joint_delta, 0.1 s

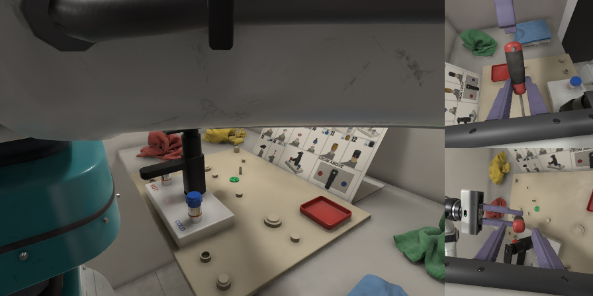R joints 85 39 -62 94 -68 77 -124, 483 -30 330, 0 71 -71, 0 -71 -71, 56. L joints 78 44 -68 97 112 -70 -41, 482 51 251, 0 -71 -71, -100 0 0, 27. Torso joints 360. Base. Camera 117 -397 382, 49 79 -36, 85 -53 -2

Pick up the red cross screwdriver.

R492490493504488487506500 L500500500500500500500473 B500500500
